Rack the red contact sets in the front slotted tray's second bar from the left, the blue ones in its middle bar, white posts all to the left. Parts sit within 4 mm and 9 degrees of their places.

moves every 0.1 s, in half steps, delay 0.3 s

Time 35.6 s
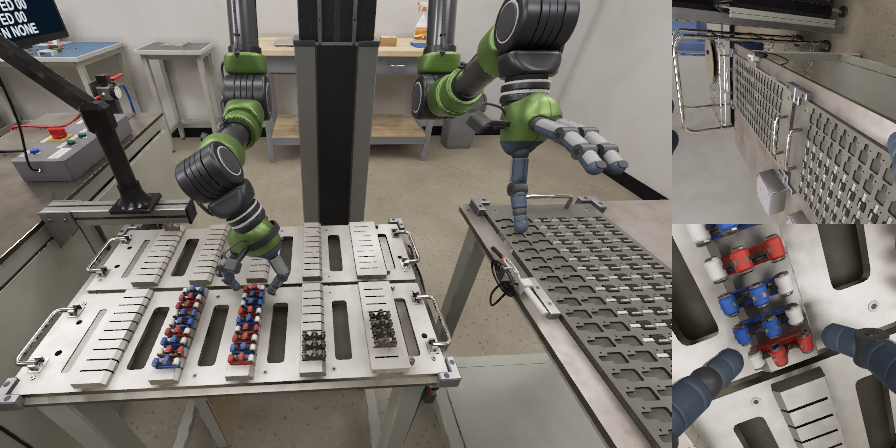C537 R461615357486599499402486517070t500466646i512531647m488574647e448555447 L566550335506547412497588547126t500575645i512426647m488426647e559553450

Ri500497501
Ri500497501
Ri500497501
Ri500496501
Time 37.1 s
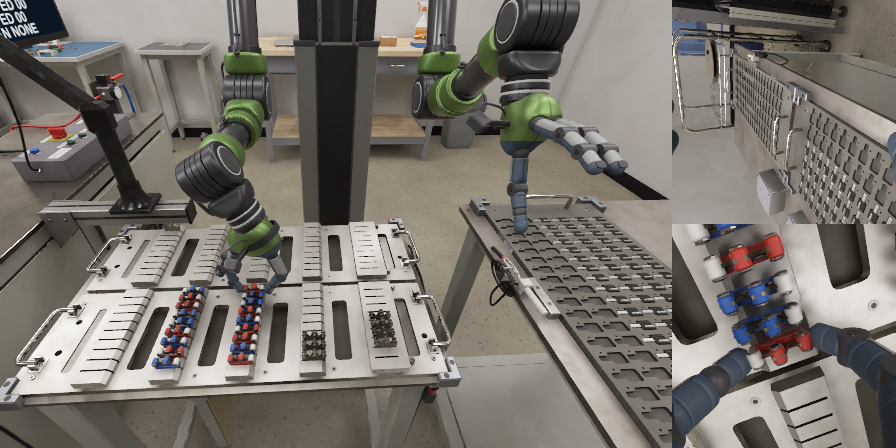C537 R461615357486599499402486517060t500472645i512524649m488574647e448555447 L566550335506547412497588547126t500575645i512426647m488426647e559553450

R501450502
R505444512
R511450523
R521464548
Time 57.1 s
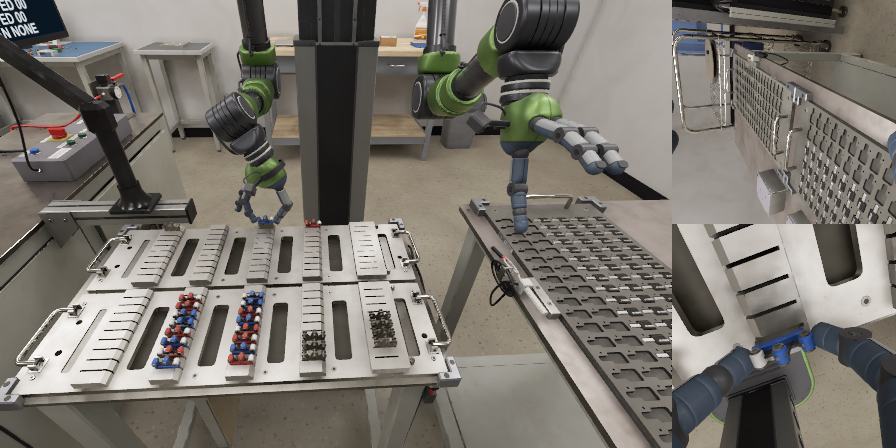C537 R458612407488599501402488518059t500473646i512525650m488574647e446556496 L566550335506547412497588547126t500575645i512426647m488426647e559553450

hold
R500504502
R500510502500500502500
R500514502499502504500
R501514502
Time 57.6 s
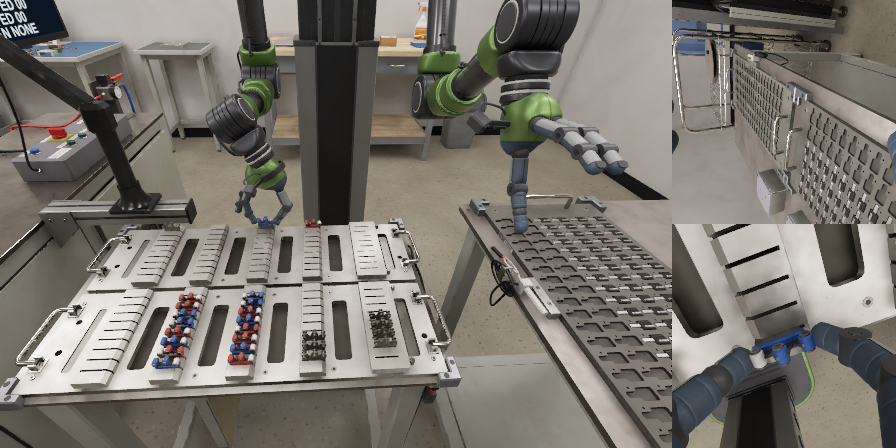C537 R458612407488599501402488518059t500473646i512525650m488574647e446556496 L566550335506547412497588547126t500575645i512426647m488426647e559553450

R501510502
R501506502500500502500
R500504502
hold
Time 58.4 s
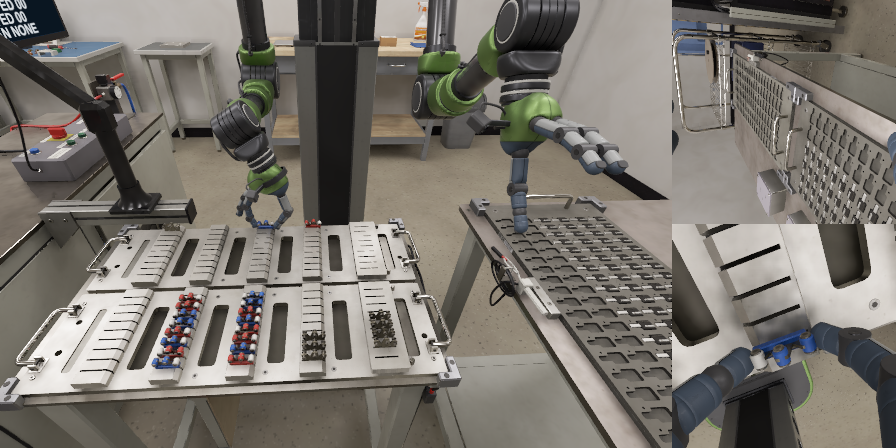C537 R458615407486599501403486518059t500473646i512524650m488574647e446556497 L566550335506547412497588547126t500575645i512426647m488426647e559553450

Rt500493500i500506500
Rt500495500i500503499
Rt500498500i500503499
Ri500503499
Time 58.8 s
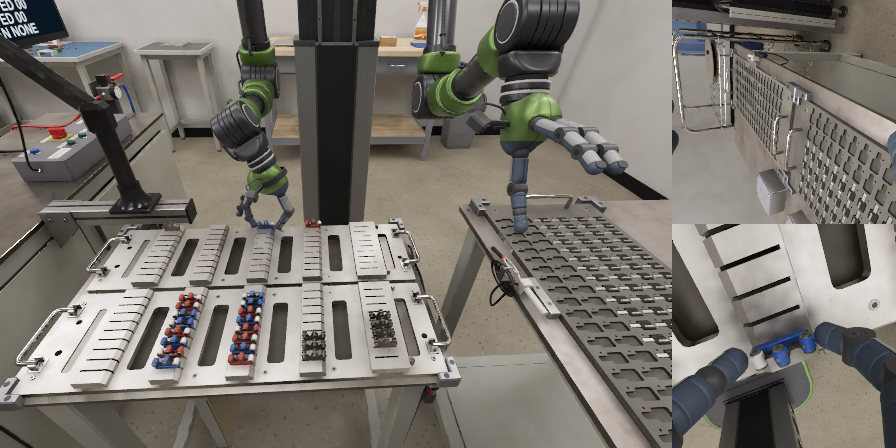C537 R458615407486599501403486518068t500467646i512529650m488574647e446556497 L566550335506547412497588547126t500575645i512426647m488426647e559553450

Rt500501500i500503499
Ri500502499
Ri500501499
Ri500500499
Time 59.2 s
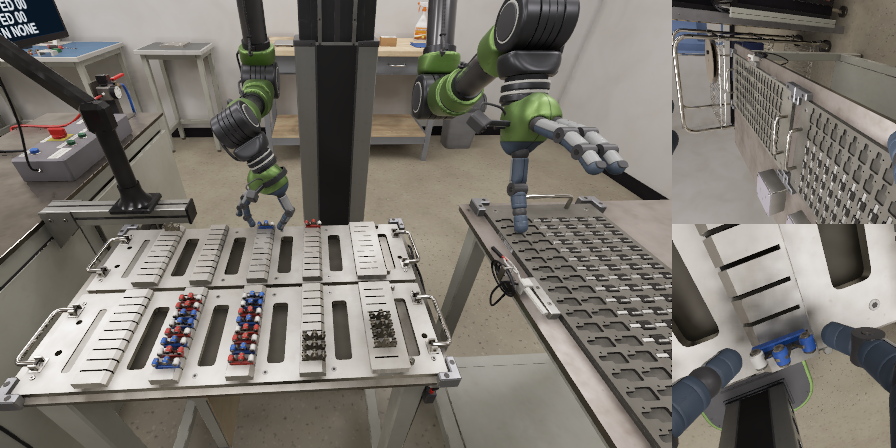C537 R458615407486599501403486518071t500465646i512533649m488574647e446556497 L566550335506547412497588547126t500575645i512426647m488426647e559553450

Ri500499499
hold
Ri500499499
R500498502i500499499
R500492502
R500484502
R500472502
R500460500
R496456491
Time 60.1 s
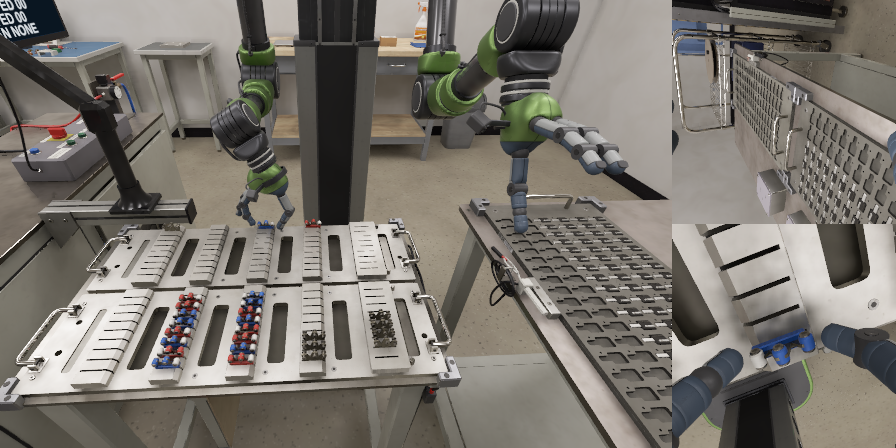C537 R458614407486599500403486518070t500466646i512531647m488574647e446556497 L566550335506547412497588547126t500575645i512426647m488426647e559553450

R491460479
R480474456
R470484433
R461494411
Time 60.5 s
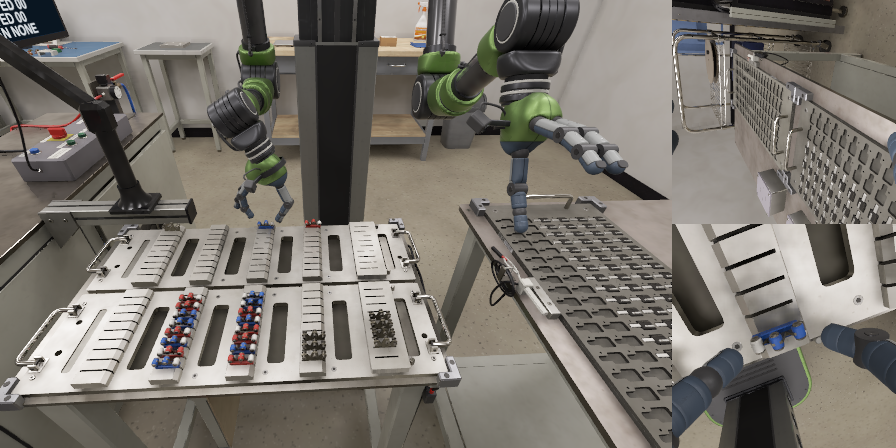C537 R457608406486599500403486518070t500466646i512531647m488574647e446557495 L566550335506547412497588547126t500575645i512426647m488426647e559553450

R454496397
R450498390
R448498389498498501500
R450498390
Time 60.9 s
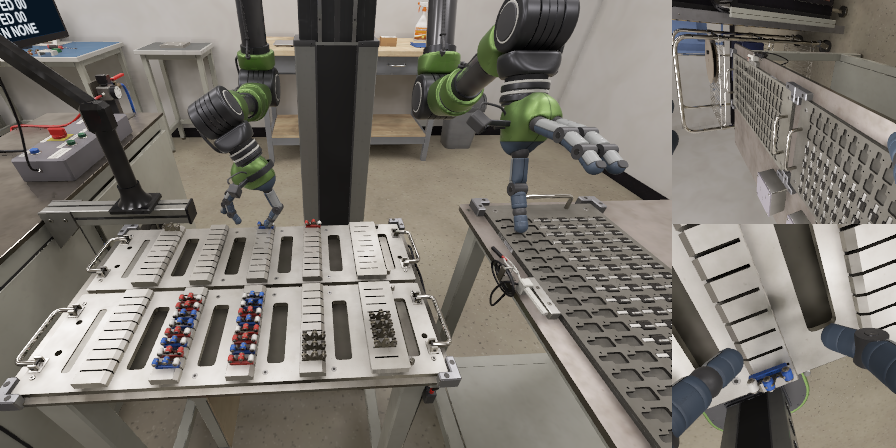C537 R451606392486599501403486518070t500466646i512531647m488574647e447559481 L566550335506547412497588547126t500575645i512426647m488426647e559553450

R450498390
R452498390
R453498392
R458498406
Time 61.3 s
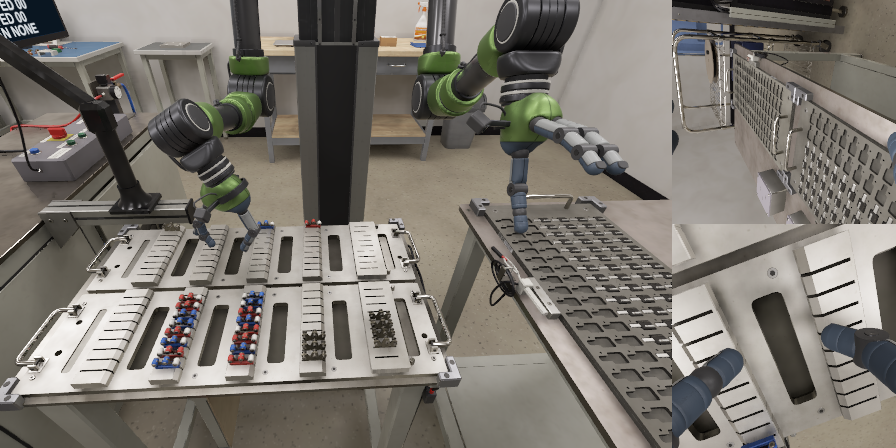C537 R442606372486599500403486518070t500466646i512531647m488574647e445558461 L566550335506547412497588547126t500575645i512426647m488426647e559553450

R465502422
R476512447
R484522465
R492534484
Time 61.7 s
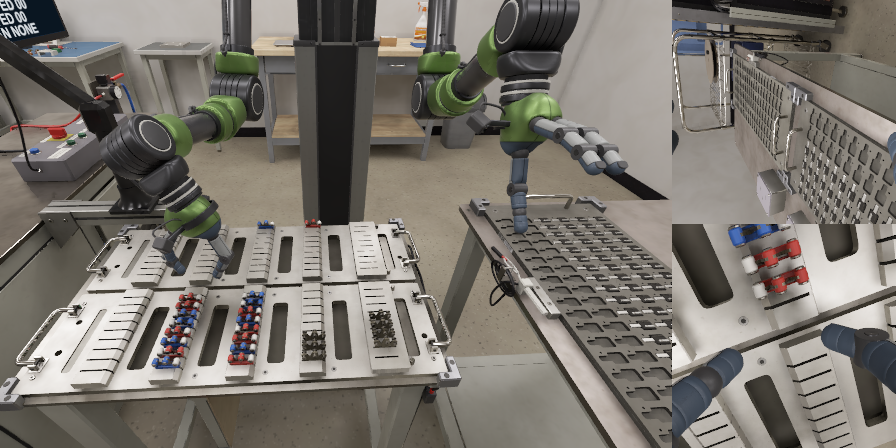C537 R435606357486599500403486517070t500466646i512531647m488574647e442554447 L566550335506547412497588547126t500575645i512426647m488426647e559553450

R497540493
R500534500498498500500
R501524502
R501512502
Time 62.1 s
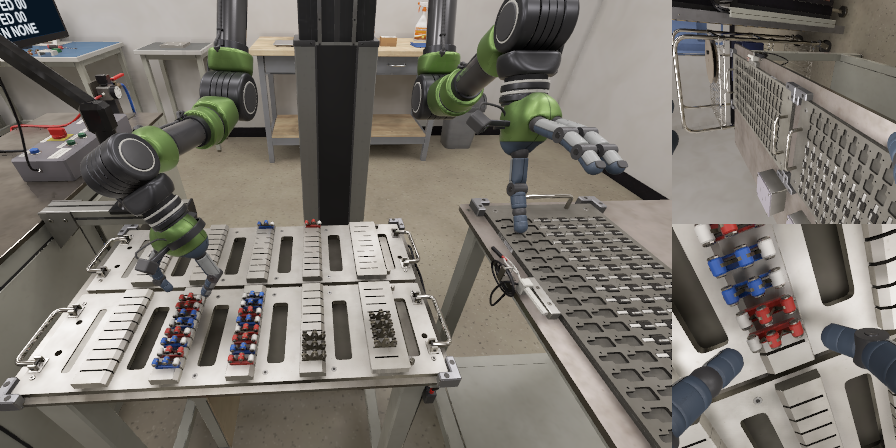C537 R432612350486599500403486518070t500466646i512531647m488574647e440551439 L566550335506547412497588547126t500575645i512426647m488426647e559553450

hold
hold
hold
Rt500507500i500497501
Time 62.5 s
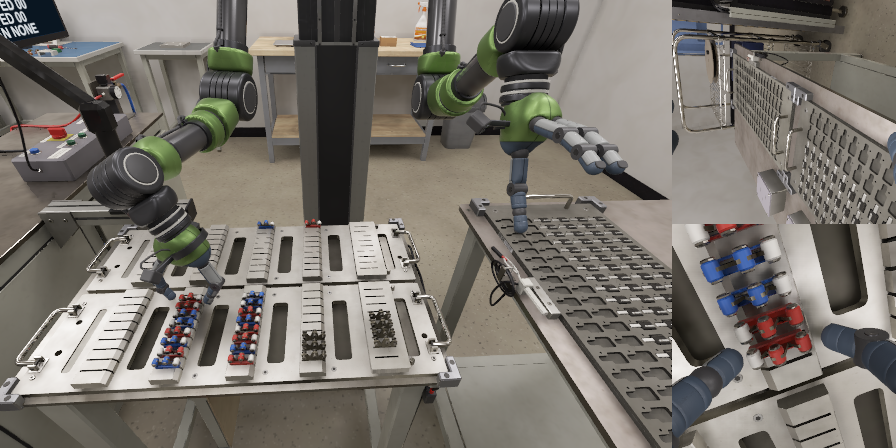C537 R433615350486599499402486517070t500466646i512531647m488574647e440551439 L566550335506547412497588547126t500575645i512426647m488426647e559553450

hold
Ri500497501
Ri500497501
Ri500497501
Ri500497501
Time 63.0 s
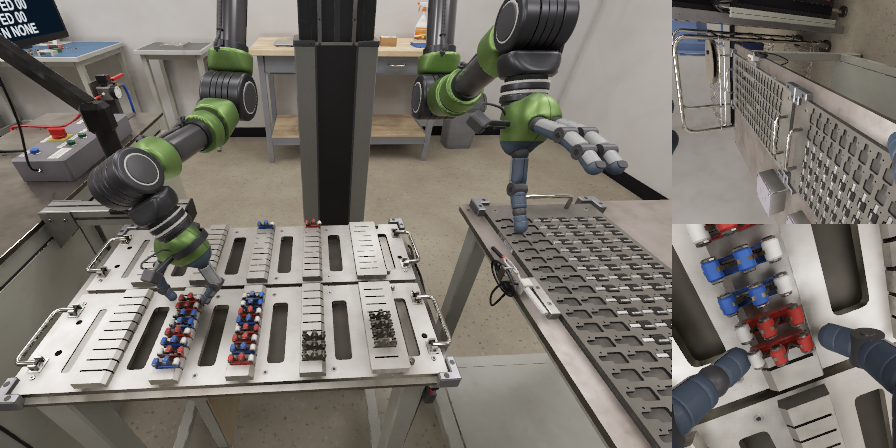C537 R433615350486599499402486517062t500472646i512528647m488574647e440551439 L566550335506547412497588547126t500575645i512426647m488426647e559553450

Ri500496501
Rt500501499
Ri500496501
Rt500502499i500495500
Rt500503499
hold
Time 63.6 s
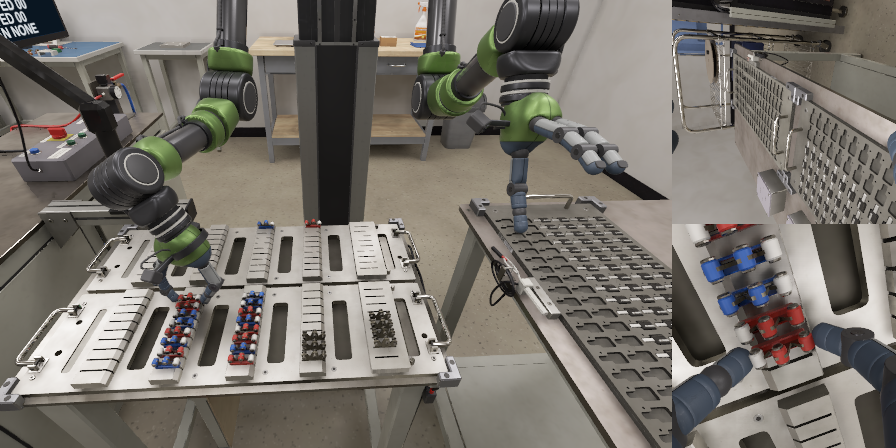C537 R433615350486599499402486517060t500472645i512525650m488574647e440551439 L566550335506547412497588547126t500575645i512426647m488426647e559553450

hold
R500492502t500503500
R500482502
R500464502
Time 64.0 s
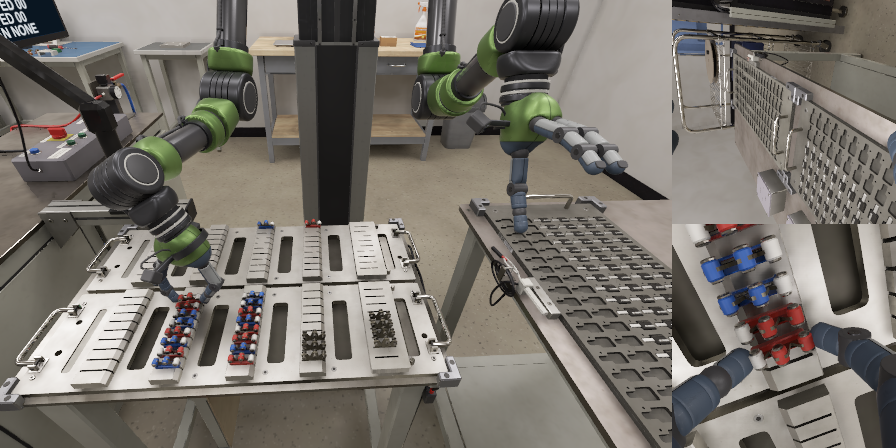C537 R433615350486599499402486517059t500473645i512525650m488574647e440551439 L566550335506547412497588547126t500575645i512426647m488426647e559553450

R501448502
R510444511
R520450521
R539466542
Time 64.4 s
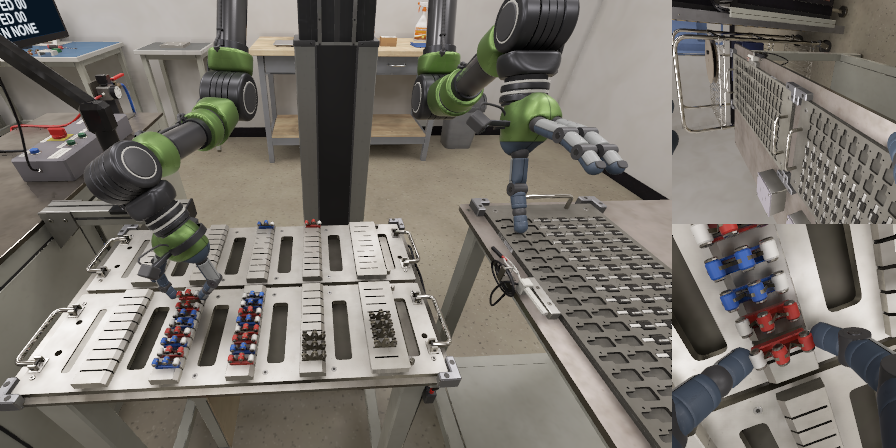C537 R433610350486599499402486517059t500473646i512525650m488574647e440551439 L566550335506547412497588547126t500575645i512426647m488426647e559553450

R559480563
R577490582
R591496595500502498500
R597498601
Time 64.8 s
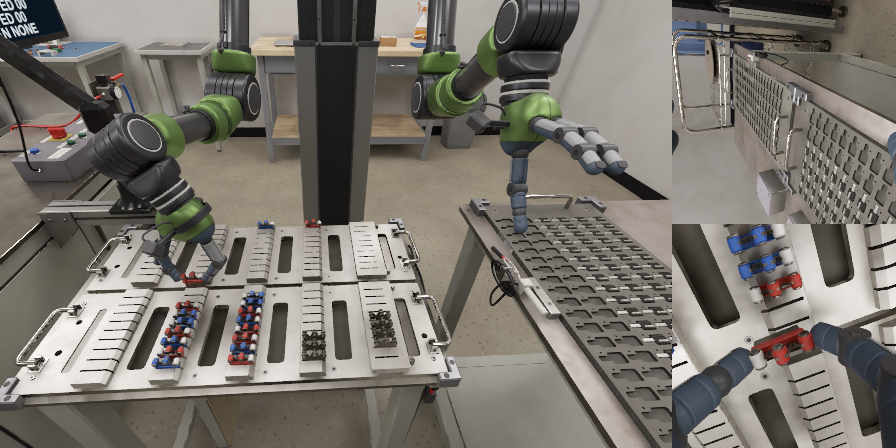C537 R438603356486599499402486517059t500473646i512525650m488574647e442554445 L566550335506547412497588547126t500575645i512426647m488426647e559553450

R599500603
R599500603
R597500603
R595500601
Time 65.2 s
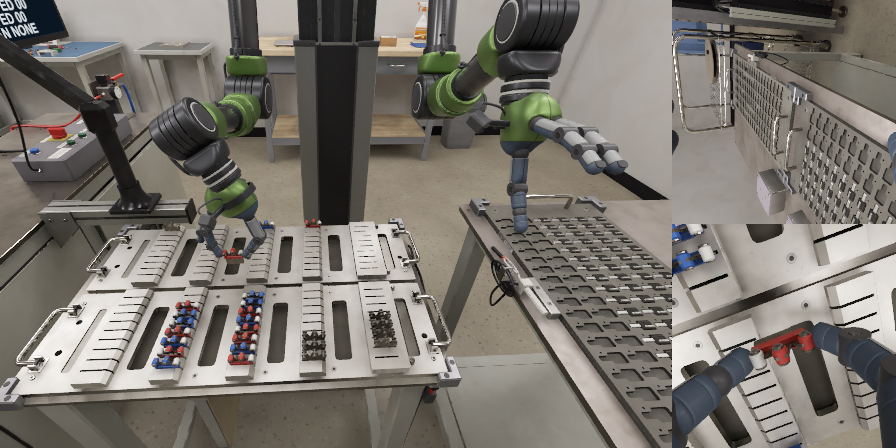C537 R455603372486599499403487518059t500473646i512525650m488574647e446558462 L566550335506547412497588547126t500575645i512426647m488426647e559553450

R594500598
R587500592501500496500
R577502582
R562508566
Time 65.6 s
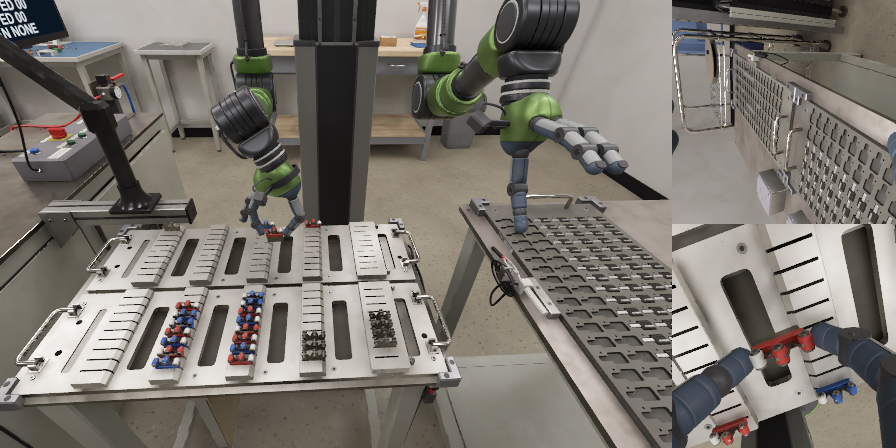C537 R472603389486599499403486518059t500473646i512525650m488574647e446559477 L566550335506547412497588547126t500575645i512426647m488426647e559553450

R549514553500502498500
R534522537
R523524526
R511522515
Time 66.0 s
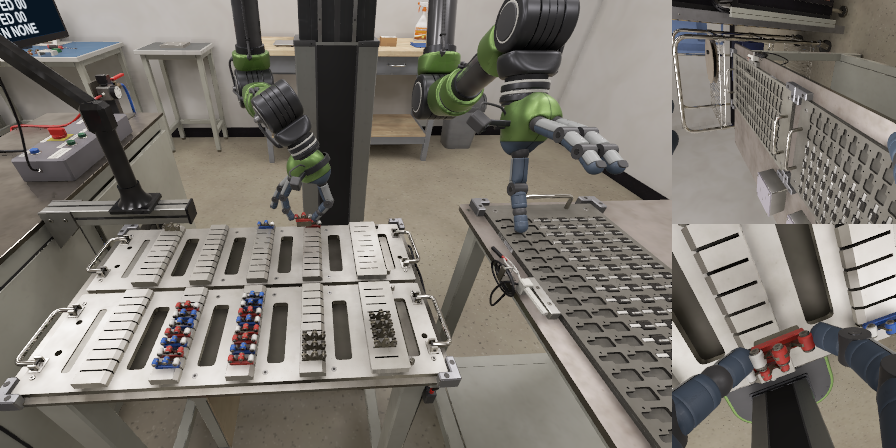C537 R484604402487599499402487518059t500473646i512525650m488574647e443558485 L566550335506547412497588547126t500575645i512426647m488426647e559553450

R504514507
R501508502
hold
hold
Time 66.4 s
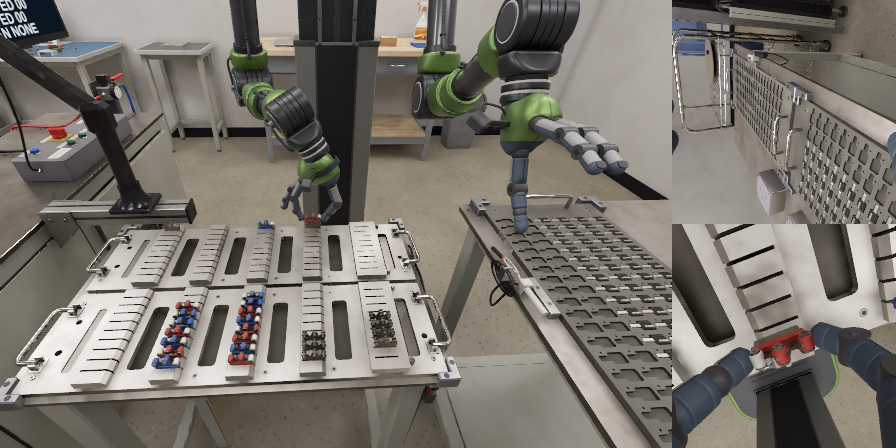C537 R487608405487599500403488519059t500473646i512525650m488574647e441558487 L566550335506547412497588547126t500575645i512426647m488426647e559553450

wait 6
R498508500
R496514499498498500500
R496514499
hold
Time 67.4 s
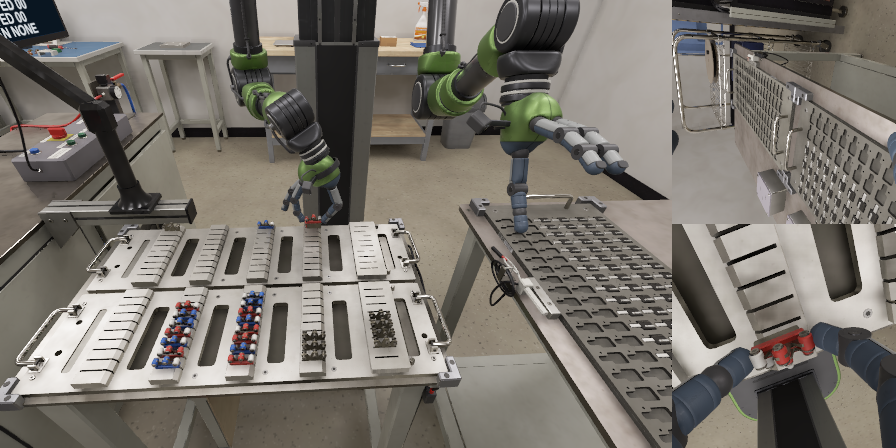C537 R487609405488599500403488519059t500473646i512525650m488574647e441558487 L566550335506547412497588547126t500575645i512426647m488426647e559553450

R500502502
hold
hold
hold
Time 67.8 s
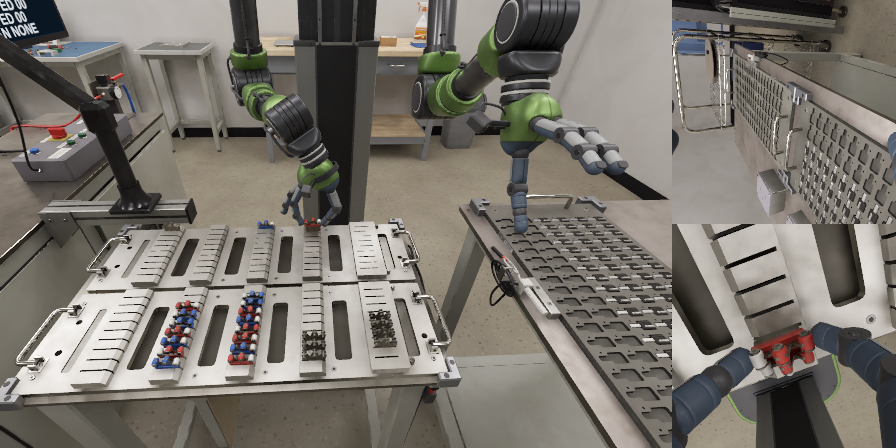C537 R486611404488599499402488518059t500473646i512525650m488574647e441558487 L566550335506547412497588547126t500575645i512426647m488426647e559553450

hold
hold
R500498502498502500500
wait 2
R500500502
hold
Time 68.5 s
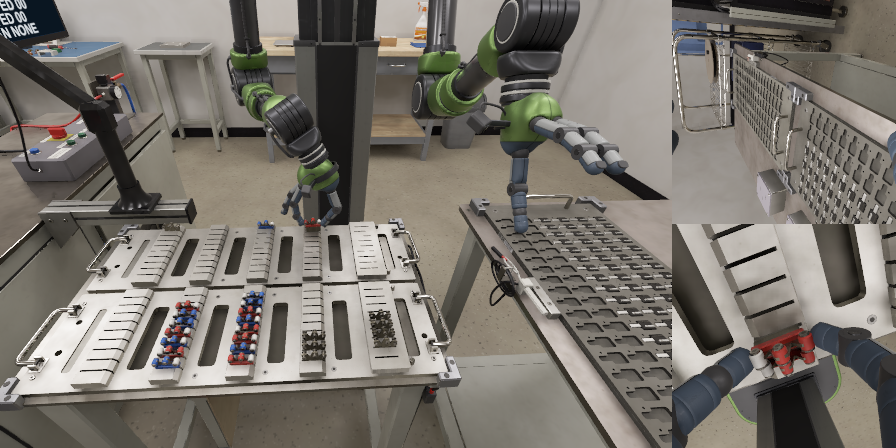C537 R487611404488599498402488519059t500473646i512525650m488574647e441558488 L566550335506547412497588547126t500575645i512426647m488426647e559553450

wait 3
R500502502
R500506502
R500506502
hold
hold
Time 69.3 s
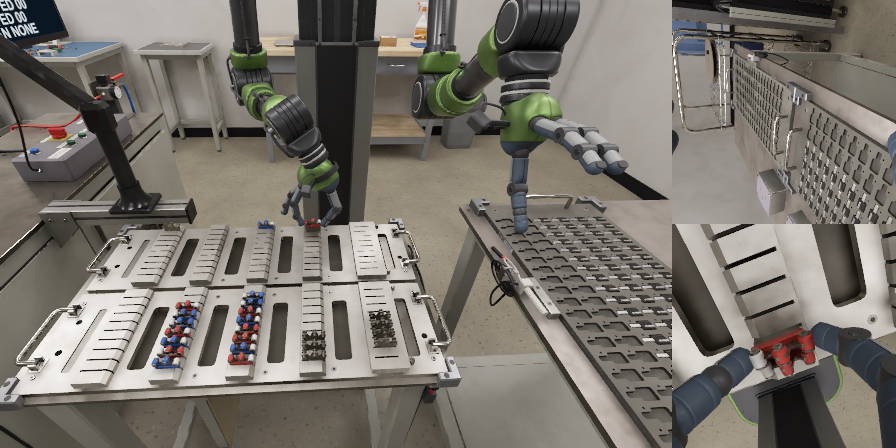C537 R486612404488599498402488519059t500473646i512525650m488574647e441558488 L566550335506547412497588547126t500575645i512426647m488426647e559553450

hold
R500504502500500502500
R501510502499500504500
R502514500499500506500
R502514500499500506500
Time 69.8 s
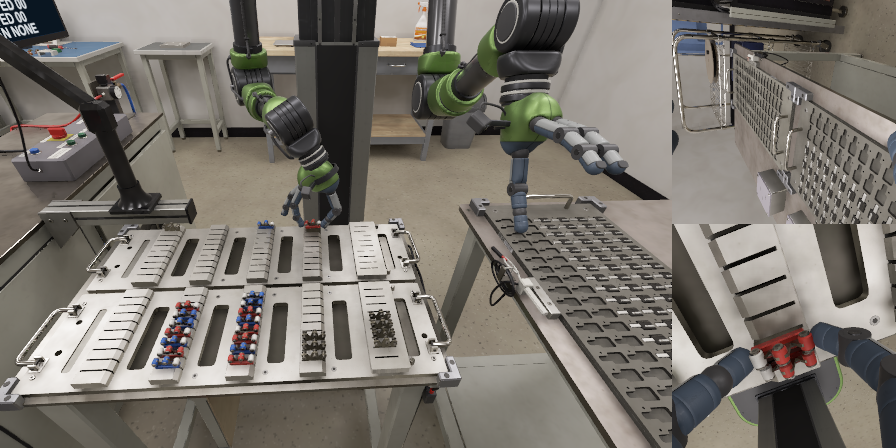C537 R486612405488599498402488519059t500473646i512525650m488574647e441558488 L566550335506547412497588547126t500575645i512426647m488426647e559553450

R502510500
R501506502
hold
R500500502
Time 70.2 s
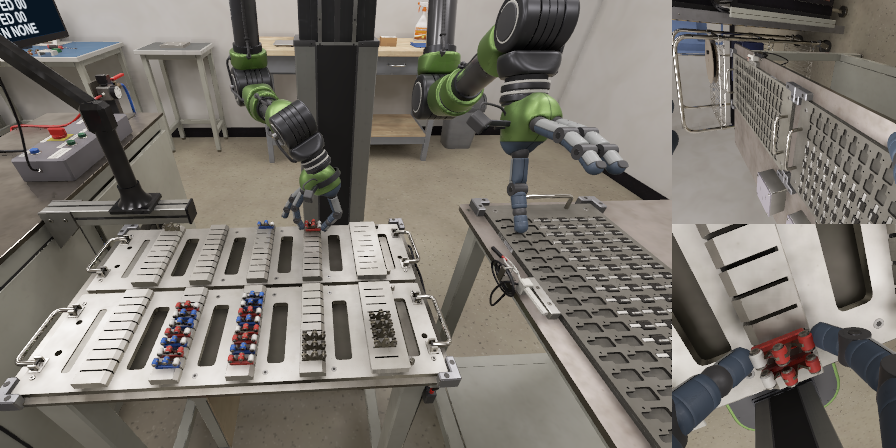C537 R487615404484599498403485519059t500473646i512525650m488574647e441558487 L566550335506547412497588547126t500575645i512426647m488426647e559553450

hold
hold
Rt500492500i500506500
hold
Rt500492500i500506500
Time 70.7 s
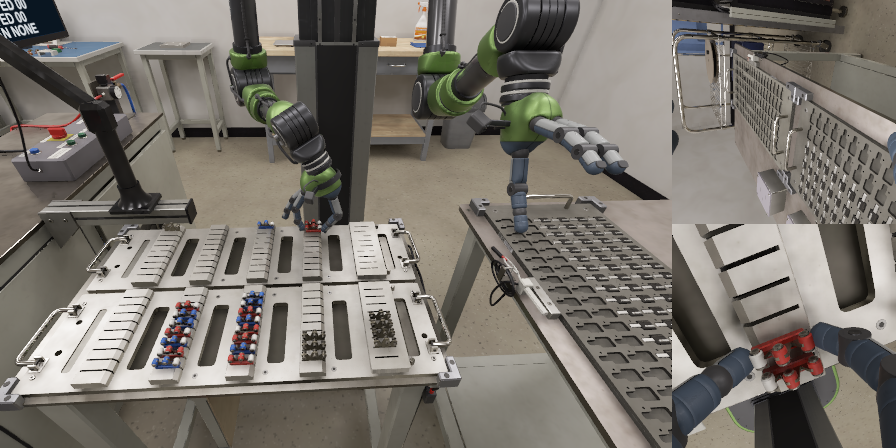C537 R487615404484599498403485519059t500473646i512525650m488574647e441558487 L566550335506547412497588547126t500575645i512426647m488426647e559553450

Rt500496500i500503499
Rt500499500i500503499
Rt500501500i500503499
Rt500502500i500502499
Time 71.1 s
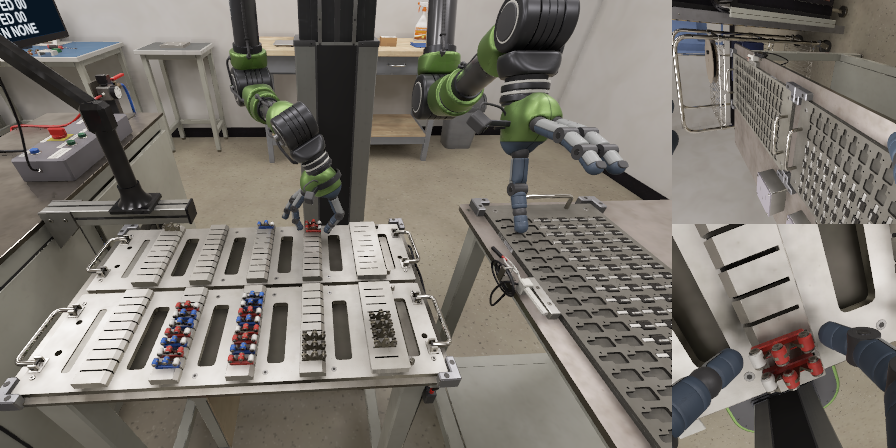C537 R487615404484599498403485519071t500464646i512531650m488574647e441558487 L566550335506547412497588547126t500575645i512426647m488426647e559553450

R500500502i500501499
Ri500500499
hold
Ri500499499
Ri500499499
Ri500499499
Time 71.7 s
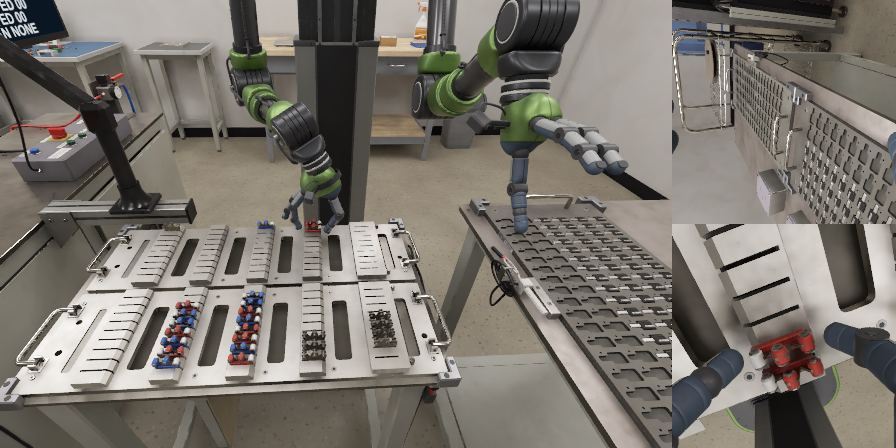C537 R487615404484599498403485519070t500466646i512531647m488574647e441558487 L566550335506547412497588547126t500575645i512426647m488426647e559553450

R500498502
R500492502
R500482502
R500468502
R500454500500498502500
R497450497498488508500
R494454490497472514500
R489470479492444527500
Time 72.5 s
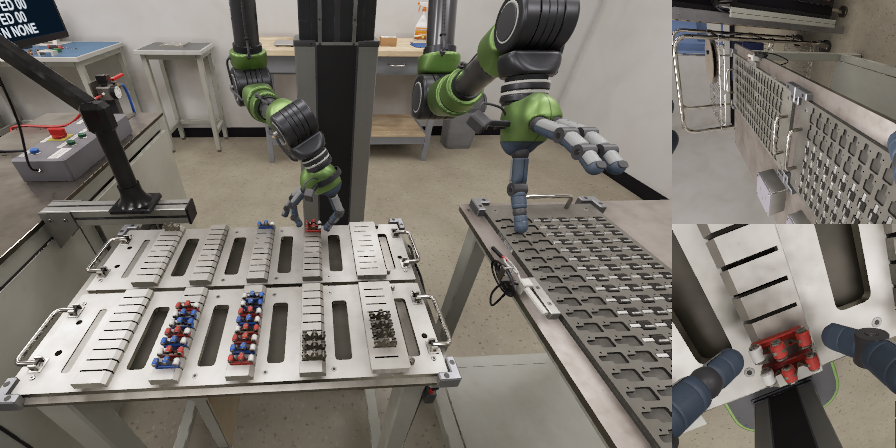C537 R487612405484599498403485519070t500466646i512531647m488574647e441558487 L566550335506547412497588547126t500575645i512426647m488426647e559553450

R483484467487420536500
R477494458487396544500
R471498448489386547500
R468500443492382543500
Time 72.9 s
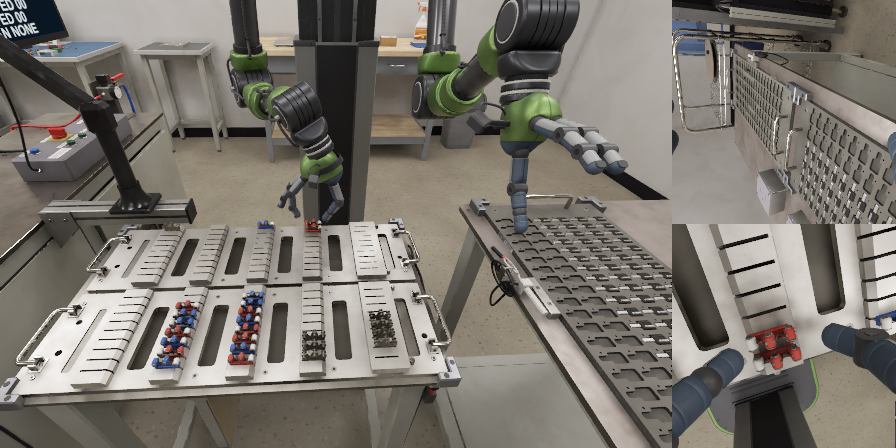C537 R485605402476596490403475499070t500466646i512531647m488574647e443558482 L566550335506547412497588547126t500575645i512426647m488426647e559553450

R467500441493386539500
R467498441497392532500
R467498441497398528500
R467498439500404525500
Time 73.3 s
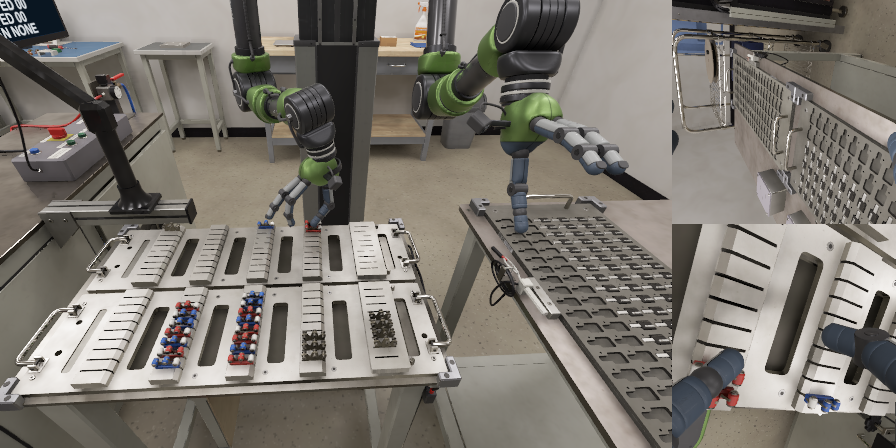C537 R480605392467587463433451444070t500466646i512531647m488574647e445559477 L566550335506547412497588547126t500575645i512426647m488426647e559553450

R468498437499406520500
R468498437502408519500
R466498436504408519500
R468498435505408522500
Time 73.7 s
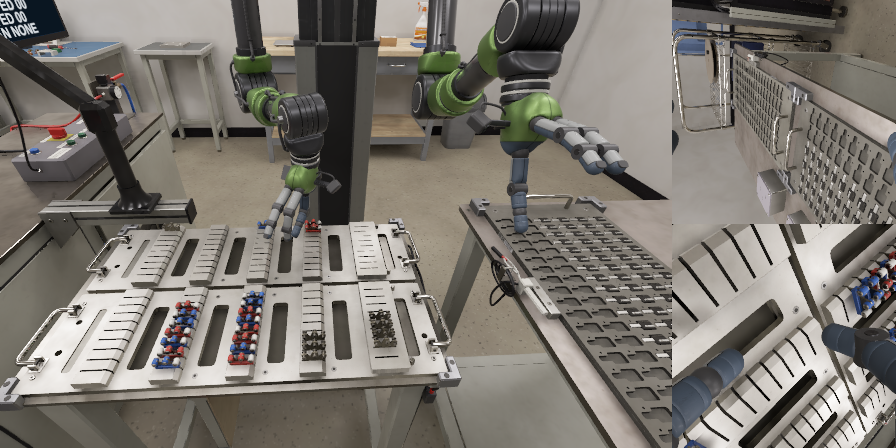C537 R474604381481582446485443419070t500466646i512531647m488574647e447559475 L566550335506547412497588547126t500575645i512426647m488426647e559553450

R469498433509406523500
R470498433515406524500
R470496433521406525500
R474496434530406528500
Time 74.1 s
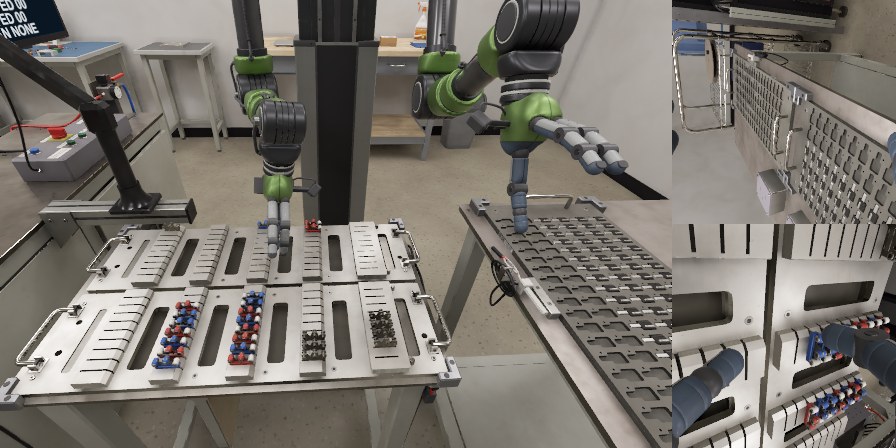C537 R469604369503582443536446424070t500466646i512531647m488574647e448559468 L566550335506547412497588547126t500575645i512426647m488426647e559553450

R476496435539408528500
R481498440545418525500
R483502451546432521500
R488514464541452516500
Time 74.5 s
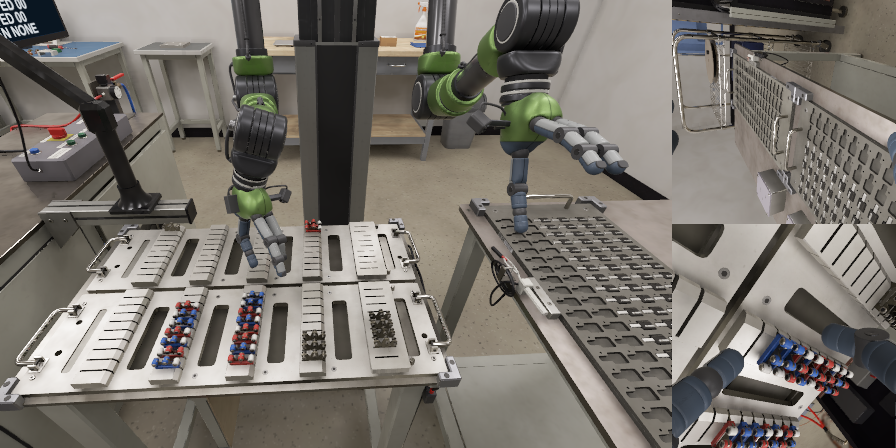C537 R464604358518591462580464451070t500466646i512531647m488574647e451556452 L566550335506547412497588547126t500575645i512426647m488426647e559553450

R493528478530468511500
R496540491517484506500
R499546498
R500542502
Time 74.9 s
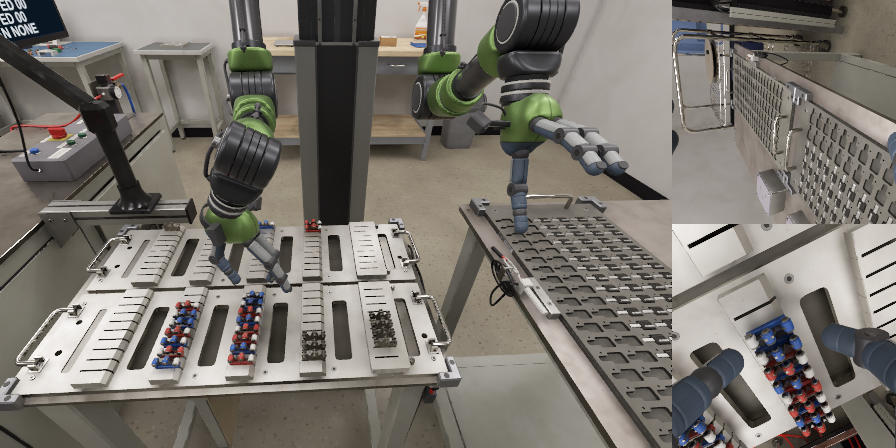C537 R461606350516599495596483479070t500466646i512531647m488574647e454549433 L566551335506547412497588547126t500575645i512426647m488426647e559553450

R500530502500500500500
R500516502
hold
hold
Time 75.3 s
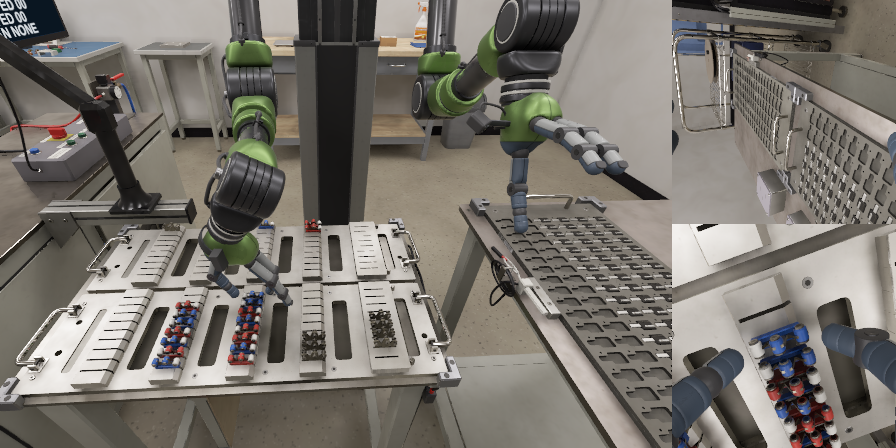C537 R461614349514599501598486483070t500466646i512531647m488574647e455547430 L566550335506547412497588547126t500575645i512426647m488426647e559553450

hold
Rt500507500i500494500
Ri500497501
Rt500505500i500497501
Ri500497501
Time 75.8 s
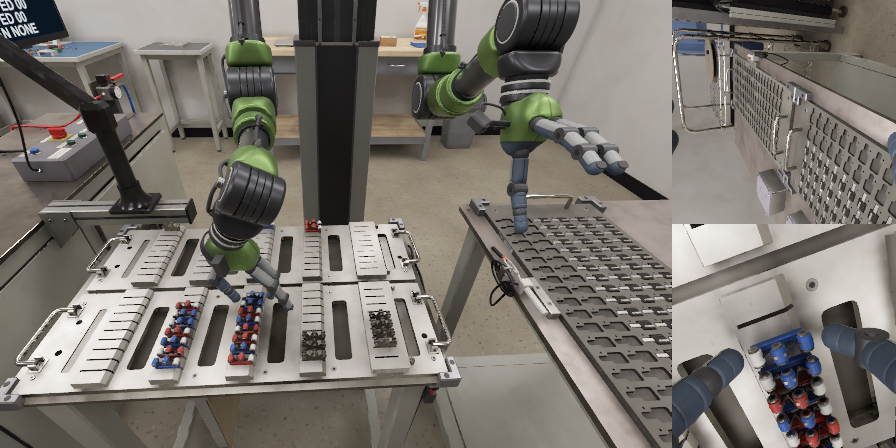C537 R461615349514599501598486483069t500466646i512531647m488574647e455547430 L566550335506547412497588547126t500575645i512426647m488426647e559553450

hold
Ri500497501
Ri500497501
Rt500501500i500497501
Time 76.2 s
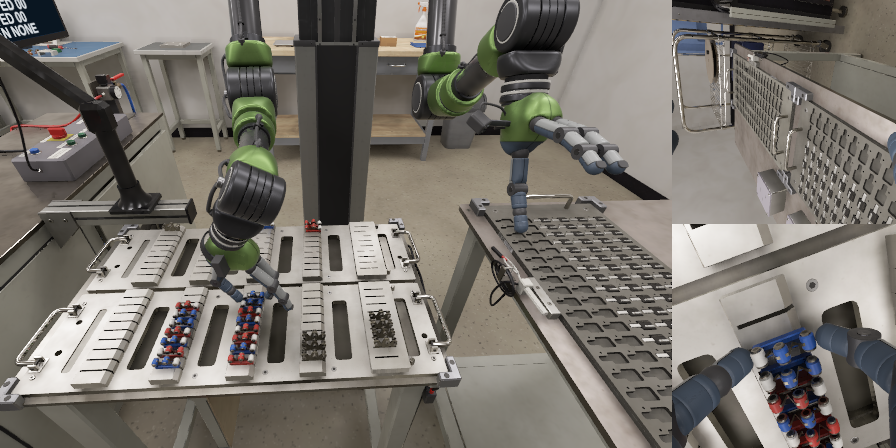C537 R461615349514599501598486483061t500472646i512527648m488574647e455547430 L566550335506547412497588547126t500575645i512426647m488426647e559553450

Ri500496501
Rt500502499i500495500
Rt500503499
hold
Rt500503499
hold
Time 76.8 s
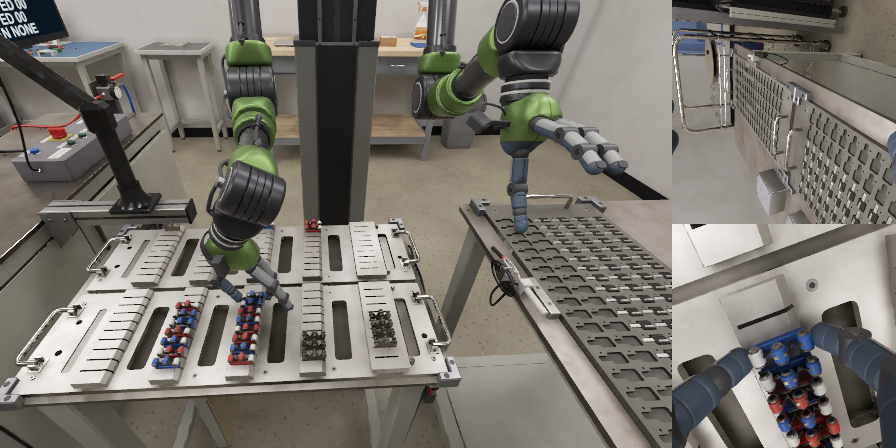C537 R461615349514599501598486483060t500473645i512525650m488574647e455547430 L566550335506547412497588547126t500575645i512426647m488426647e559553450

R500490502
R500478502
R500458502
R500444502498502500500
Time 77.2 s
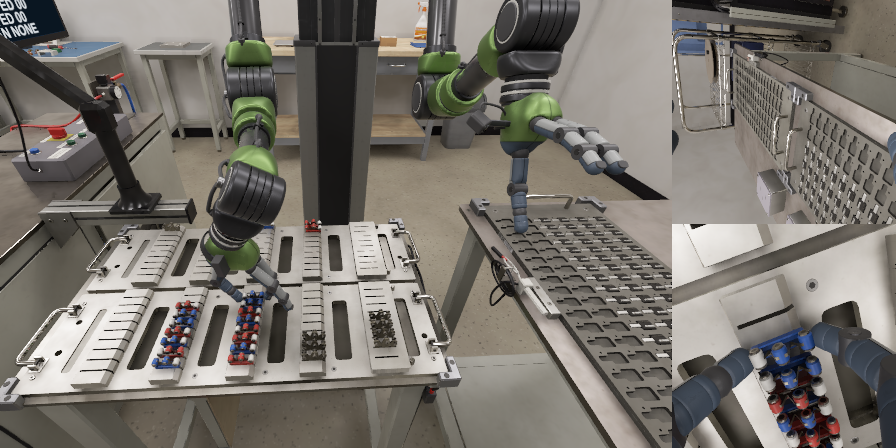C537 R461615349514599501598486483059t500473645i512525650m488574647e455547430 L566550335506547412497588547126t500575645i512426647m488426647e559553450

R500438508490508498500
R498444518481518493500
R494460534468538486500
R492476550458560478500
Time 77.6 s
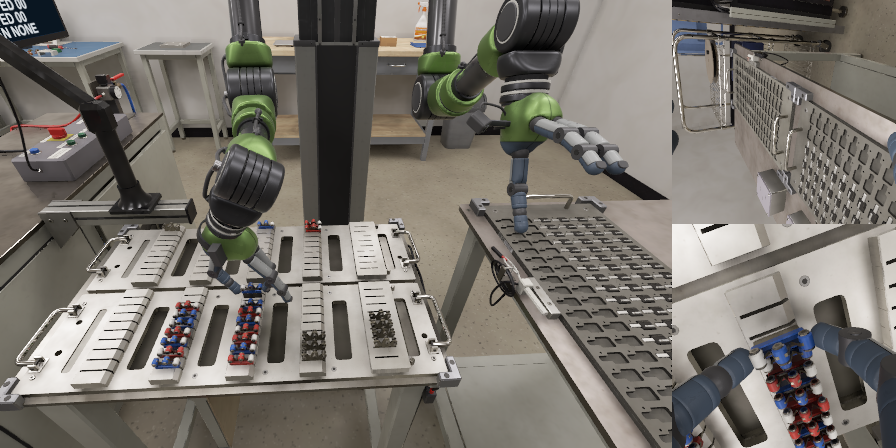C537 R461607349515599499597485482059t500473645i512525650m488574647e454548432 L566550335506547412497588547126t500575645i512426647m488426647e559553450

R489490563453580472500
R489496571456594469500
R491500574467600467500
R495502575475602467500
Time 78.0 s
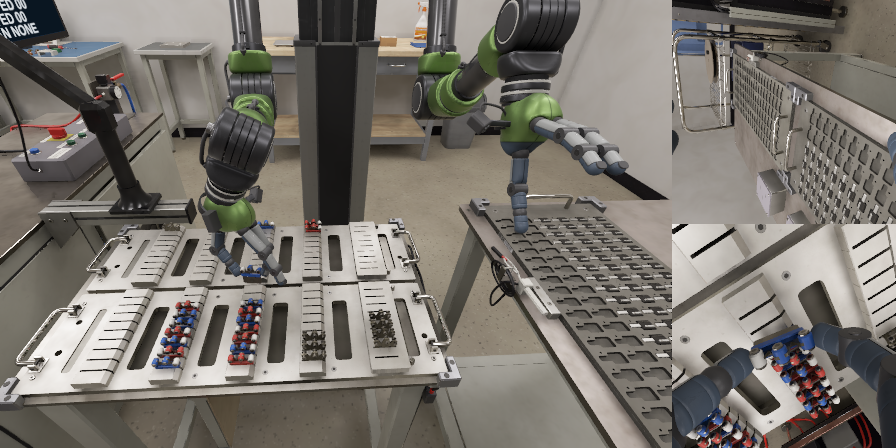C537 R460601355520594472586469458059t500473645i512525650m488574647e451555449 L566550335506547412497588547126t500575645i512426647m488426647e559553450

R495502573485602468500
R496502571491602469500
R496500569497602470500
R498500569503602472500
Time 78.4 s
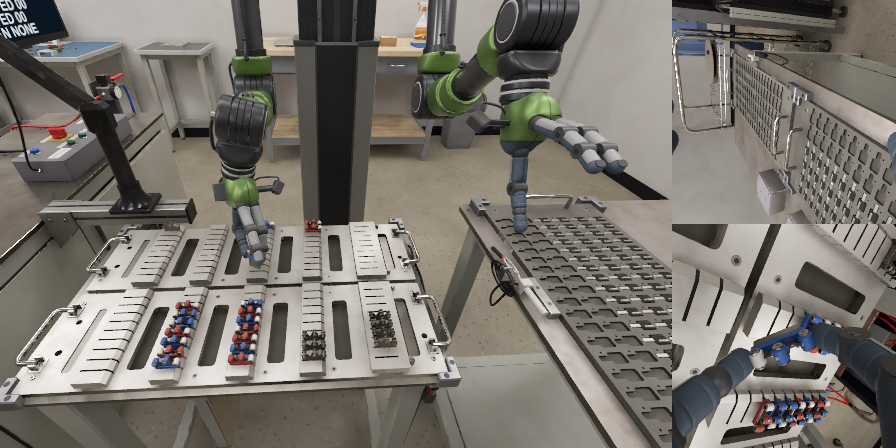C537 R459601366513584447548448429059t500473645i512525650m488574647e448558465 L566550335506547412497588547126t500575645i512426647m488426647e559553450

R498500569506602473500
R498500567509602471500
R499500566511604470500
R501500566516608469500
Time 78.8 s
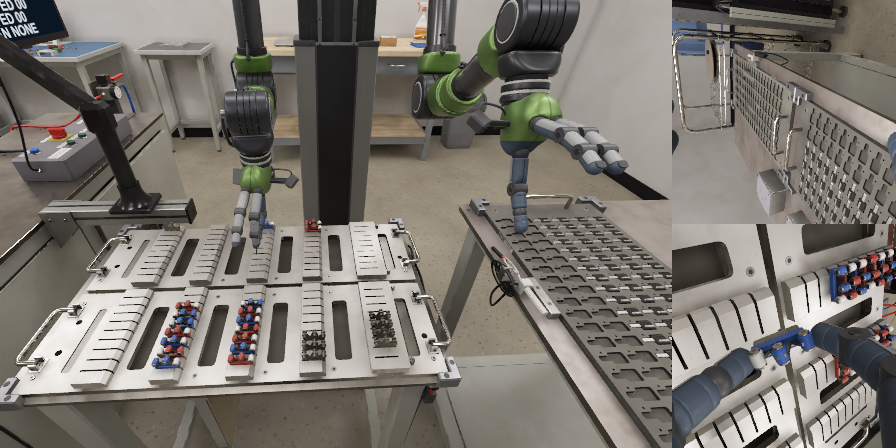C537 R458602379490583444483444419059t500473645i512525650m488574647e446559480 L566550335506547412497588547126t500575645i512426647m488426647e559553450

R499498566518610467500
R499498564520612466500
R499498557522608466500
R499502549522600466500
